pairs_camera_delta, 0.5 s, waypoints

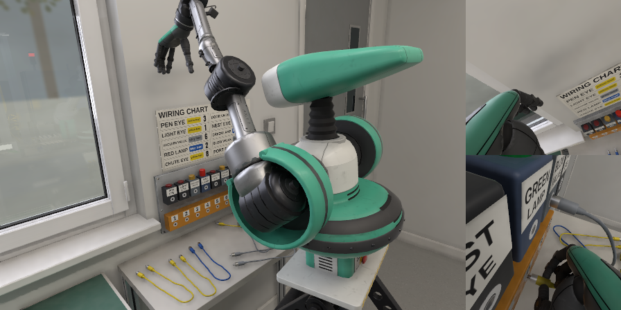R 71 214 1397, -31 83 46, 74 -9 67, 0, tips 17 38 105, 19 60 107, 6 45 63, -10 43 56, -22 42 51. L -178 -278 942, 2 96 29, 79 16 -59, 96, tips 15 12 123, 21 -106 124, 4 -106 125, -13 -107 122, -28 -104 102. Base. Camera 666, -5 -96 -27

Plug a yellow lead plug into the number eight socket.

R: position x=-4 y=-1 z=+4 rotation rx=+0.0 ry=-0.1 rz=+0.0 thumb thumb_x=+4 thumb_y=+20 thumb_z=-13 index index_x=+3 index_y=-19 index_z=-13 middle middle_x=+0 middle_y=+0 middle_z=+1 ring ring_x=+0 ring_y=+0 ring_z=+0 little little_x=+1 little_y=-1 little_z=+1 | L: position x=-1 y=+1 z=+1 | base forward=+0 left=+0 turn_left=+0.0
